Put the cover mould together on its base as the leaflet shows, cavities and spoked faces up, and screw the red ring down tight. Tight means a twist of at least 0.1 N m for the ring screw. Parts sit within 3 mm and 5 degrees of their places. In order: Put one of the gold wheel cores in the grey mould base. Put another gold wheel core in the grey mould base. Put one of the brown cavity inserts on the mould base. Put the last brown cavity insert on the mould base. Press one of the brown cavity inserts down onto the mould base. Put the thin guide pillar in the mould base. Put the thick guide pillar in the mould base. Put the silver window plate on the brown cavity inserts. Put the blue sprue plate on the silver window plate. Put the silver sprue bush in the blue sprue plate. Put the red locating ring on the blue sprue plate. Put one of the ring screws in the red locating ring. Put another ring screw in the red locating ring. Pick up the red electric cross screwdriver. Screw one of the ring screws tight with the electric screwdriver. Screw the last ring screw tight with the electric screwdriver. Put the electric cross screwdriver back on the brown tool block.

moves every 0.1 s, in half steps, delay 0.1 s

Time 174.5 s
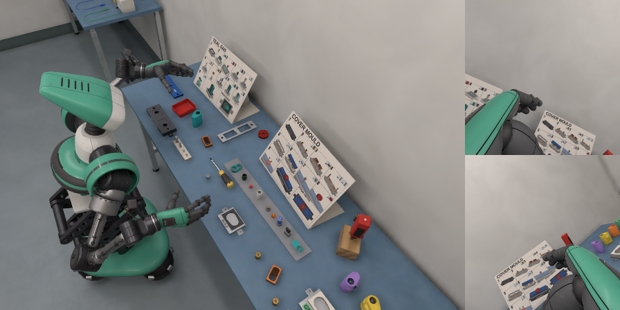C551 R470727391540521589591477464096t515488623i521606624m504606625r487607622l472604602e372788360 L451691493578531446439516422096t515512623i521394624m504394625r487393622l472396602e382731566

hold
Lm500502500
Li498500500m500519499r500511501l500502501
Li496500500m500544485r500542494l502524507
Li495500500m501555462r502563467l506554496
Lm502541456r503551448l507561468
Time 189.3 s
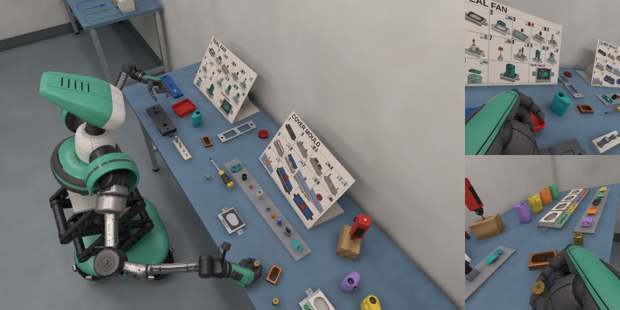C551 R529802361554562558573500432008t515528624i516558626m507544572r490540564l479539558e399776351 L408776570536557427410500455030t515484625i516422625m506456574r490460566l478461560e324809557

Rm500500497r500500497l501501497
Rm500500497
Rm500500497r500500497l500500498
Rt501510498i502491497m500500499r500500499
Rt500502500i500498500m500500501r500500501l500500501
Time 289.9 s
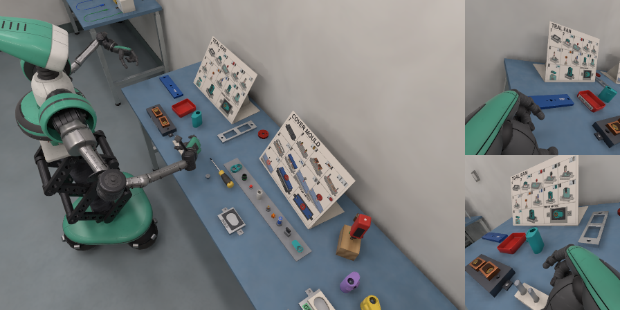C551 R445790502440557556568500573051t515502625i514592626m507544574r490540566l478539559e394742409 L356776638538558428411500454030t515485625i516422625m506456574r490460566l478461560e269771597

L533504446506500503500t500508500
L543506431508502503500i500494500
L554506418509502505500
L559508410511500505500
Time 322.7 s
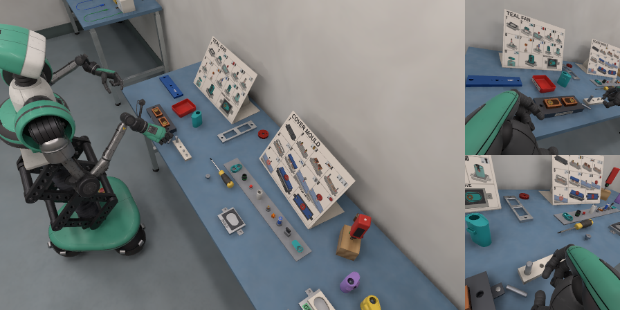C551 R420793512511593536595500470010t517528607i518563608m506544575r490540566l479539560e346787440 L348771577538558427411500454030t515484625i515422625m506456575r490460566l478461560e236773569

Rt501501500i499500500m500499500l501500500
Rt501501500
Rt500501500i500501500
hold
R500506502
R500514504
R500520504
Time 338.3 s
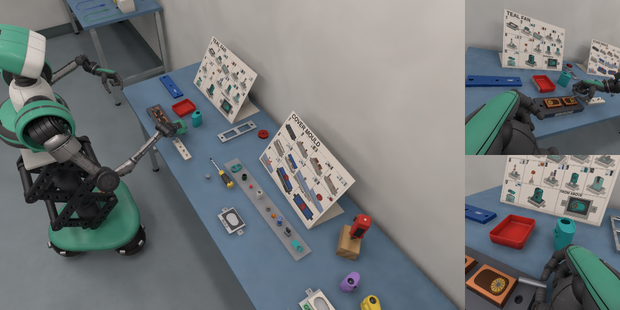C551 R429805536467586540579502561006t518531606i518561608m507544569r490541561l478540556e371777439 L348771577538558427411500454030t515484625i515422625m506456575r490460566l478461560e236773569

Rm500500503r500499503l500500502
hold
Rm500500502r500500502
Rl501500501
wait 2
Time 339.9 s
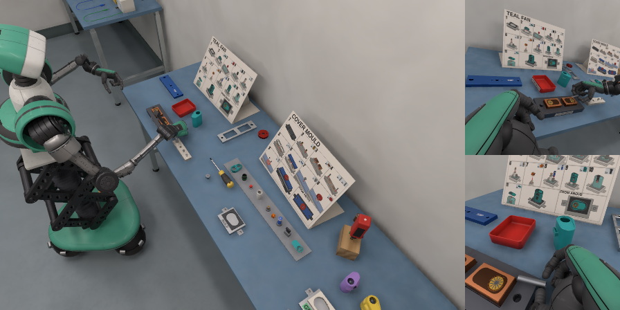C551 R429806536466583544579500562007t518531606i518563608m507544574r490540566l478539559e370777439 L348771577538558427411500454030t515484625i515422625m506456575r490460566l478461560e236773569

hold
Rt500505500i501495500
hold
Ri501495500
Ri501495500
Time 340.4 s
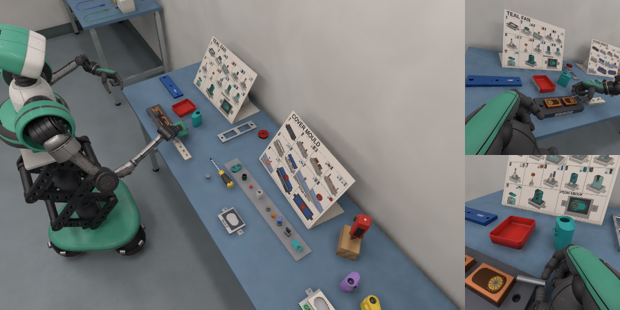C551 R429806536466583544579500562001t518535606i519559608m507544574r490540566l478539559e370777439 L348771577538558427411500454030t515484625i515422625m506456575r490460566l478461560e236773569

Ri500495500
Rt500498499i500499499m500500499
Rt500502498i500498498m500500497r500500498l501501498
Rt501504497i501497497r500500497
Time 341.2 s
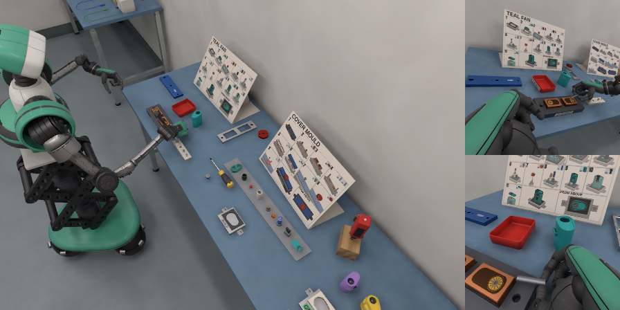C551 R429806536466583544579500562000t518536605i519556607m507544570r490540563l479539556e370777439 L348771577538558427411500454030t515484625i515422625m506456575r490460566l478461560e236773569

Rt500505498m500500497r500500497l501501498
Rm500500497r500500497l500501498
hold
Rm500500497r500501498l500500498
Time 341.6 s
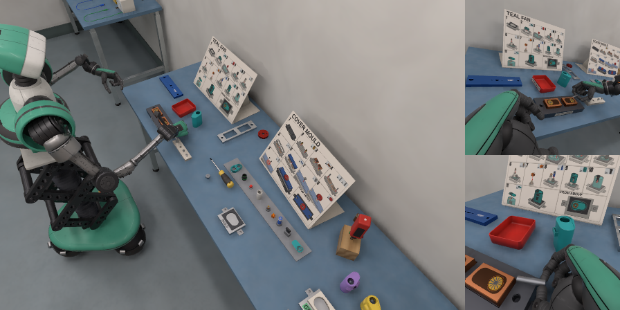C551 R429806536466583544579500562000t518536605i519556607m507544566r491540559l479540554e370777439 L348771577538558427411500454030t515484625i515422625m506456575r490460566l478461560e236773569

hold
R500498500
R500494500m500501499r499501499l500501499
R500488500
R500484500
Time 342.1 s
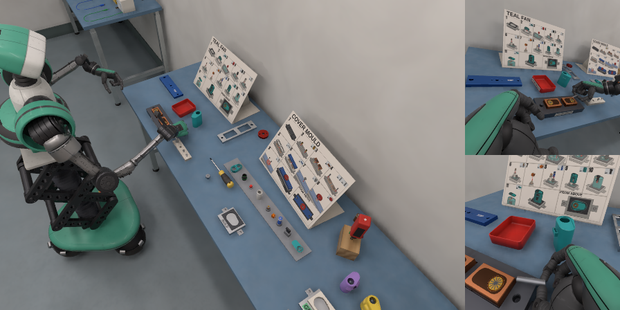C551 R429806536466583544579500562000t518536605i519556607m507544563r490541557l479541552e370777439 L348771577538558427411500454030t515484625i515422625m506456575r490460566l478461560e236773569

R500484500r500501499
hold
R500496498
hold
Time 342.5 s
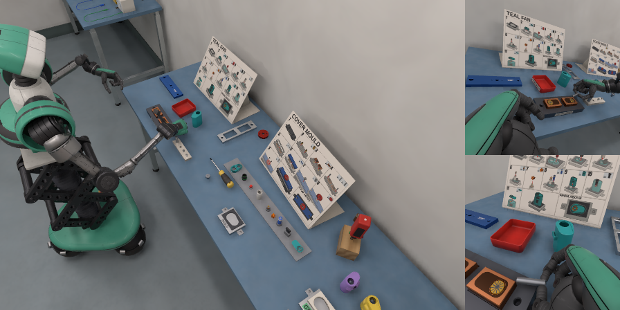C551 R429803536466583544579500562000t518536605i519556607m507545563r490542556l478541551e370777439 L348771577538558427411500454030t515484625i515422625m506456575r490460566l478461560e236773569

hold
hold
R498494500496500496500
R496488502489498491500
R494482503482494486500
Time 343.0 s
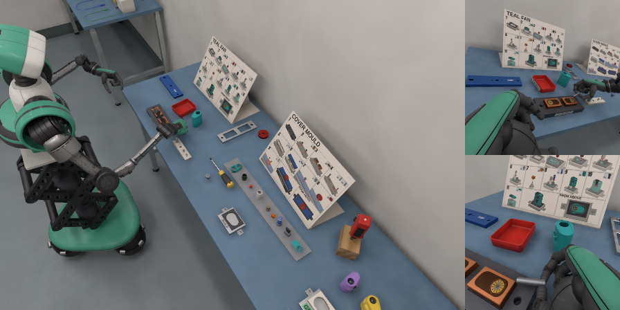C551 R429803536467584542579500562000t518536605i519556607m507545563r490542556l478541551e370777439 L348771577538558427411500454030t515484625i515422625m506456575r490460566l478461560e236773569

R492480503478492482500
R492478503476492478500
R490478503474492477500
R492480501475492474500
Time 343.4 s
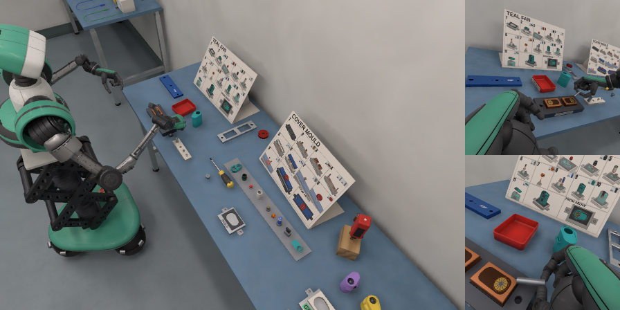C551 R428799536477593527575500566000t518536605i519556607m507545563r490542556l478541551e374774440 L348771577538558427411500454030t515484625i515422625m506456575r490460566l478461560e236773569

R492482501475490474500
R490484501477490474500
R490484503477492474500
R490486503479492472500
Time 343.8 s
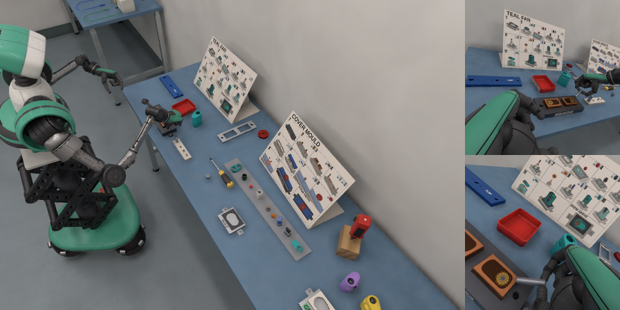C551 R427796536492599509571499571000t518536605i519556607m507545563r490542556l478541551e378772441 L348771577538558427411500454030t515484625i515422625m506456575r490460566l478461560e236773569

R490486503481492470500
R490488501481492470500
R490490501481492470500
R490492501483492470500
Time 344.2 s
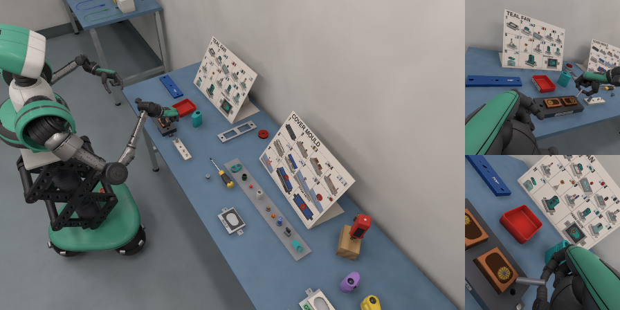C551 R426793535515599493565495576000t518536605i519556607m507545563r490542556l478541551e380770443 L348771577538558427411500454030t515484625i515422625m506456575r490460566l478461560e236773569

R490496501483492470500
R490496501485494469500
R490498501485494469500
R490500501485494467500t502505499i501495498r500501499
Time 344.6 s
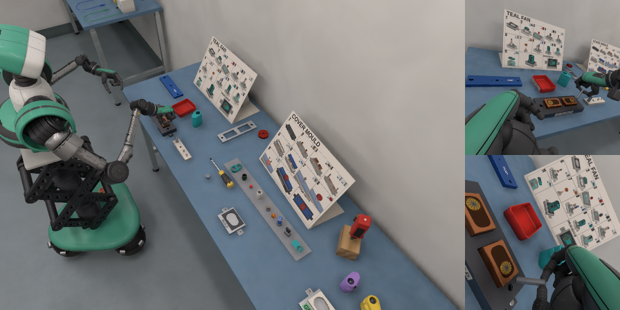C551 R425793535536592483560491580000t518536605i519556607m507545563r490542556l478541551e380770443 L348771577538558427411500454030t515484625i515422625m506456575r490460566l478461560e236773569

R490502501485494467500
R490502501487496467500
R490502501487496467500
R490502501489496469500
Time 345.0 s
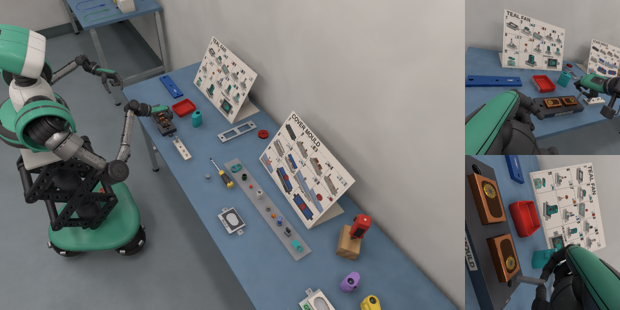C551 R424792535557579476554487583000t519536606i520556608m507545563r490543556l478541551e380770444 L348771577538558427411500454030t515484625i515422625m506456575r490460566l478461560e236773569

R490502501489496471500
R492502501491498475500
R494502501492498479500
R496502500494500482500e504498502
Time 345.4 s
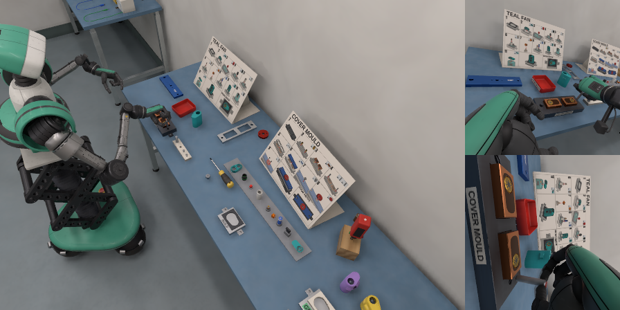C551 R423792535569566472550484585000t519536606i520556608m507545563r490543556l478541551e379771444 L348771577538558427411500454030t515484625i515422625m506456575r490460566l478461560e236773569

R498500500495500488500
R500500498497500494500
hold
hold
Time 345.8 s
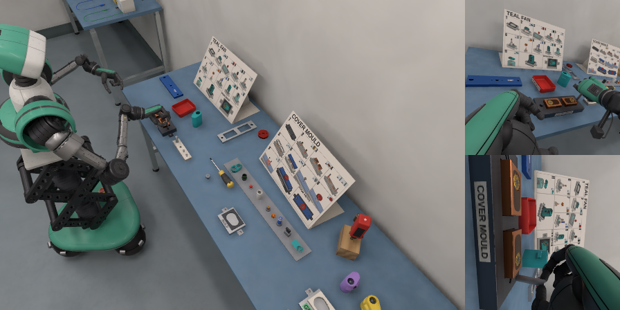C551 R423792535574560471548483586000t519536606i520556608m507545563r490543556l478541551e380771445 L348771577538558427411500454030t515484625i515422625m506456575r490460566l478461560e236773569

hold
R500500500498500500500
R500502502496500500500
R500502502494500503500
R500502502492500503500
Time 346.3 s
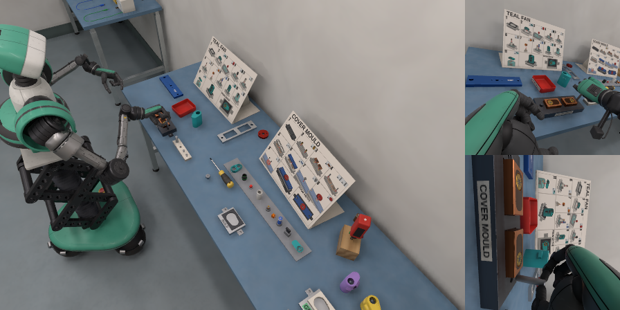C551 R423793535574560470548484586000t519536606i520556608m507545563r490543556l478541551e380771445 L348771577538558427411500454030t515484625i515422625m506456575r490460566l478461560e236773569

R500500500492500503500
R498502500494500501500
R500502500494500501500
R500502500494500503500
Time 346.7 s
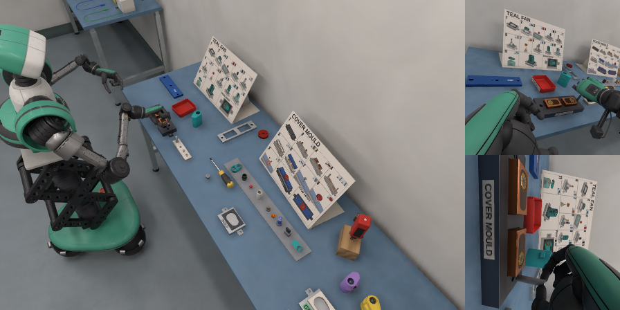C551 R423793535573560466548490587000t519536606i520556608m507545563r490543556l478541551e380771447 L348771577538558427411500454030t515484625i515422625m506456575r490460566l478461560e236773569

hold
hold
R500500500
R500502500500500498500
R500504500498500498500
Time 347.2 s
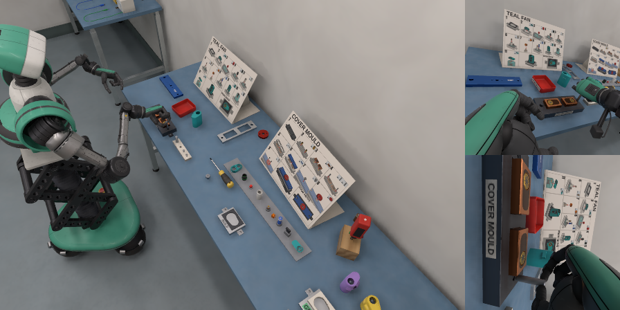C551 R423793535572560465548492587000t519536606i520556608m507545563r490543556l478541551e380771447 L348771577538558427411500454030t515484625i515422625m506456575r490460566l478461560e236773569

R500504500
R500502500
R500502500
R500504500
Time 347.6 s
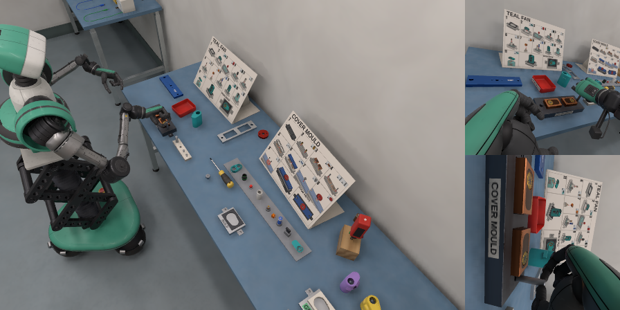C551 R423794535573559465548492587000t519536606i520556608m507545563r490543556l478541551e380771447 L348771577538558427411500454030t515484625i515422625m506456575r490460566l478461560e236773569

R500504500
hold
R500502500
R500504500
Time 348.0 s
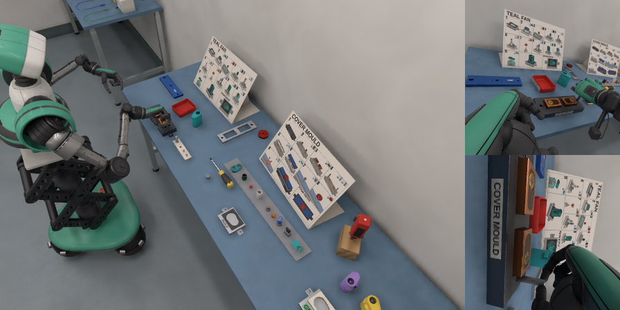C551 R423795535573559465548492587000t519536606i520556608m507545563r490543556l478541551e380771447 L348771577538558427411500454030t515484625i515422625m506456575r490460566l478461560e236773569

R500504500
R500504500
R500504500
R500506500
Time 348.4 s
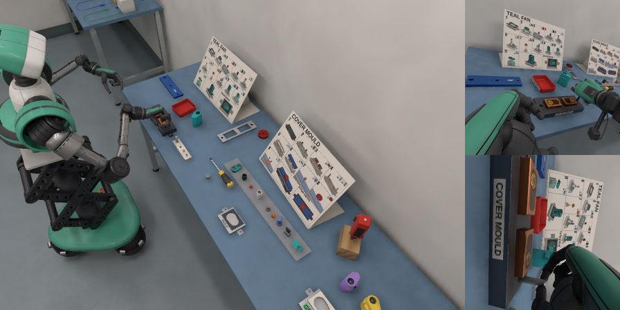C551 R423796535573559465548492587000t519536606i520556608m507545563r490543556l478541551e380771447 L348771577538558427411500454030t515484625i515422625m506456575r490460566l478461560e236773569

R500506500
R500506500
R500504500
R500504498
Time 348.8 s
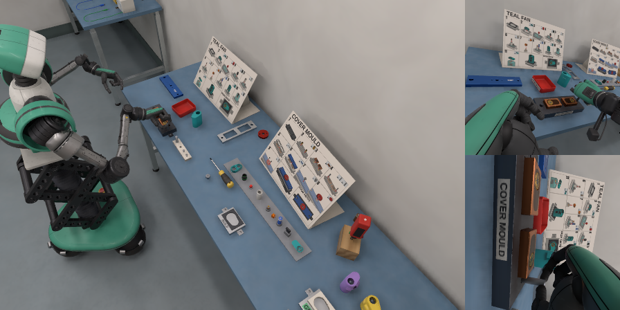C551 R423797535573559465548492587000t519536606i520555608m507545563r490543556l478541551e379771447 L348771577538558427411500454030t515484625i515422625m506456575r490460566l478461560e236773569

R500504500
R500504500
hold
R500502500
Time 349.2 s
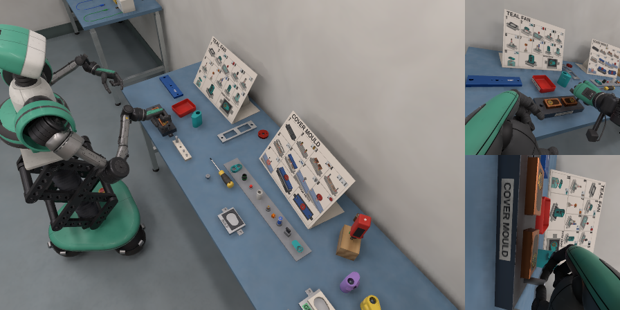C551 R423798535573559465548492587000t519536606i520555608m507545563r490543556l478541551e379771447 L348771577538558427411500454030t515484625i515422625m506456575r490460566l478461560e236773569

hold
hold
hold
R500500500t500502499i500497499
R500498500t501500500i500499500
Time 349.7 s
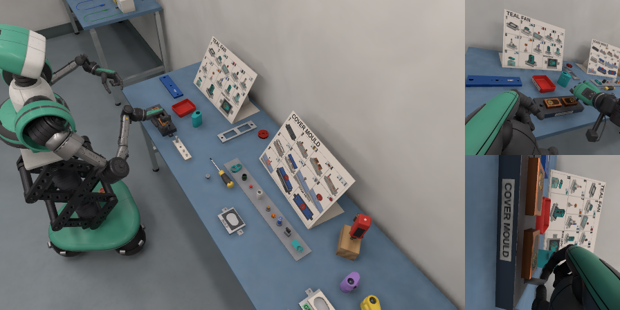C551 R423798535573559465548492587000t518536606i520555608m507545563r490543556l478541551e379772447 L348771577538558427411500454030t515484625i515422625m506456575r490460566l478461560e236773569

Rt500499500i500501500
R498496500t500499500i500502500
R490486503t500498501i500503500
R482470506t500501500i500499500
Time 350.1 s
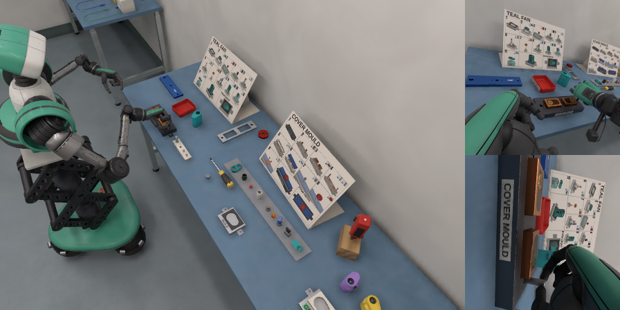C551 R422797536573559465548492587003t518534607i519558608m507545563r490543556l478541551e379772447 L348771577538558427411500454030t515484625i515422625m506456575r490460566l478461560e236773569

R473450509502500504500t500495500i500505500m500500501r500500501l500500501
R469440507505502510500t499490499i499511499m500499505r500498504l500500503 L502500498t500496500i500503500
R481452494510504519500t498486500i497516499m500500506r500497505l500499503 L515502490500502500500t500494500i500505500
R500474480515504527500t497487501i497515499m500500506r500498506l501498505 L534506480500504500500t500494500i500505500
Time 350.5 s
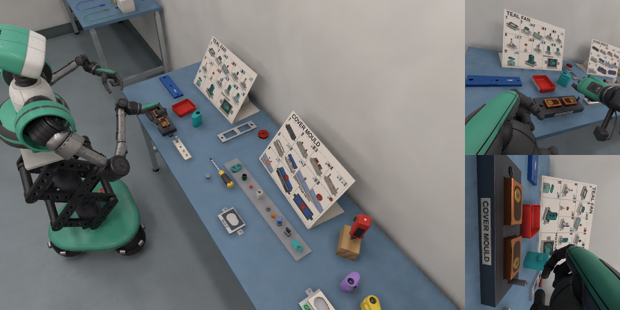C551 R417787537568565467550492586017t518525606i518568608m507544567r490541559l478541554e379771450 L349771577537557427411500455026t515481625i515425625m506456575r490460566l478461560e236774570

R511488471519506532500m499500506l500499503e505494465 L559512468500506500500t500497499i500502500
R513490469520506534500t499496500l500500503 L578516458502510502500t500493498i501507499m500500498r500500498l501500499
R513488469519506532500m500499503r500500502l500500502 L593518448502510502500t500498500i500502500m500500499r500500499l501500500
R513490469519506532500r500500502 L601518444502512500500t500495499i500505499m500500499l500500499
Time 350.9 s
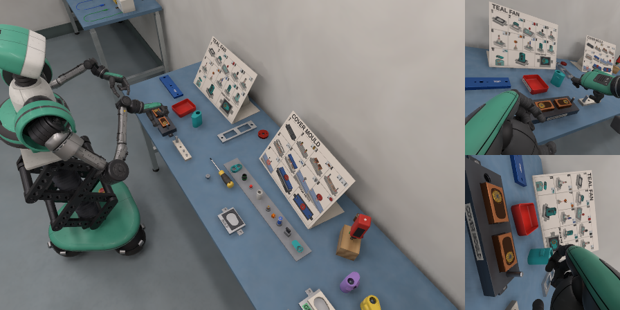C551 R418786532553581473554492583029t516517607i516577607m506544573r490540563l478540557e380771444 L361773570533558426409500460017t515476624i516430625m507456574r490460565l479461559e244775575

R513490471521506532500m500500501r500500502 L603520441502512500500t499503501i499498501m500500501r500500501l500500501
R513490469521506534500r500500502l500500501 L605520441502512500500e608524499
R511490469521506534500 L605520441502510500500
R513490467521506532500 L607518441502510500500t500501500
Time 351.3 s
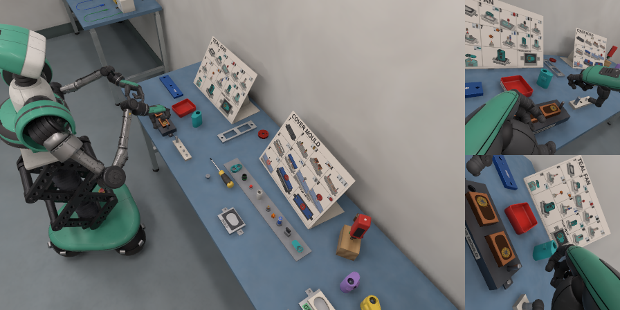C551 R420784525529595487561492579029t516517607i516577607m506544574r490540566l478540559e378770435 L384778557525559423405500469020t515477625i515428626m507456574r490460566l479461560e269781577

R513492469521506532500l501499501 L605520441502512500500l500500499
R513492469521506532500 L605520441502512500500
R511492469521506532500 L605520441502510500500
R513492467523506530500 L605518441502510500500e600472496
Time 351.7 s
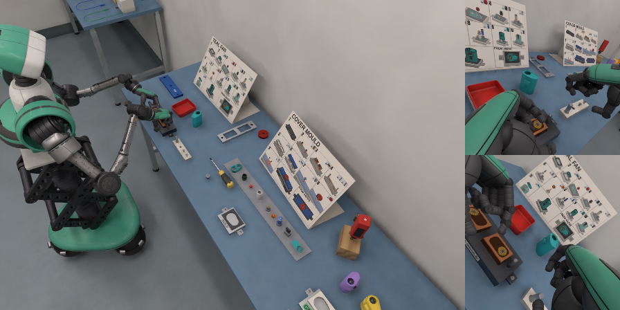C551 R421783520510599500565494576029t516517607i516577607m506544574r490540566l479539560e376770430 L402782546519559422403500476020t515477624i515428626m507456574r490460566l479461559e286781575

R513494467523506530500 L599518444502510500500e594456517
R513494467523504530500 L590516453502510500500e587448521
R511494469525504530500e481500470 L576514460500508500500e576456500
R511494469525506530500 L565512467500506500500e564468481
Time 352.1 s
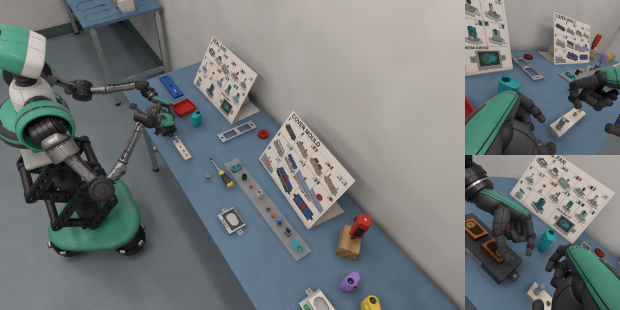C551 R422781514490598517569495572029t516517607i516577607m506544574r490540566l479539560e373770423 L421785535512560421401499485020t515477624i515428626m507456574r490460566l479461559e305773576

R511496467525506530500 L550508473e550478475
R511496467525506530500 L536506478502502498500
R511496469525506530500 L519502488
R509496469527506527500
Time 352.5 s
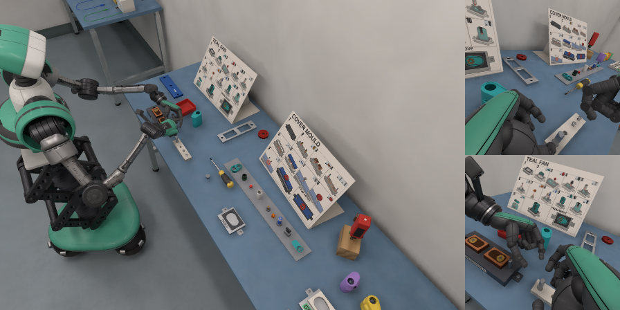C551 R424780508470588537574496567029t516516607i516577607m506544574r490540566l479539560e366771418 L430787529510560421401500488020t515477624i515428626m507456574r490460566l479461559e317767572

R509496469527506527500 L500500500
R509496469525506528500
R509496471523504526500
R507498473522504524500
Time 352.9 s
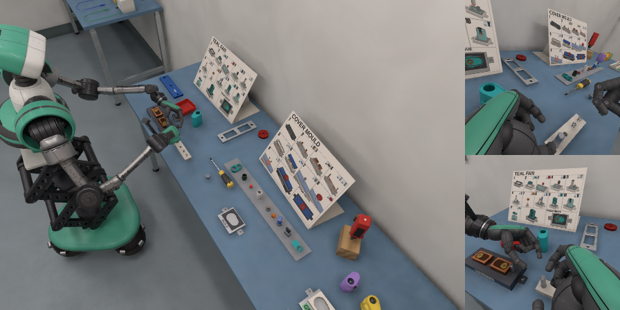C551 R425778503459574552577498564029t516516607i516577607m506544574r490540566l479539560e362773418 L430787529510560421401500487020t515477624i515428626m507456574r490460566l479461559e317767572

R506498477520504520500
R504498481516504517500
R505500487511502513500
R503500492509502509500
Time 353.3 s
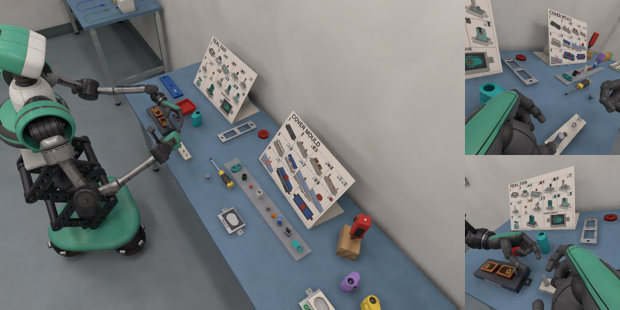C551 R426777499451561563579500562029t516516607i516577607m506544574r490540566l479539560e359775418 L430787529510560421401500487020t515477624i515428626m507456574r490460566l479461559e317767571

R501498494
hold
hold
hold
L504512483
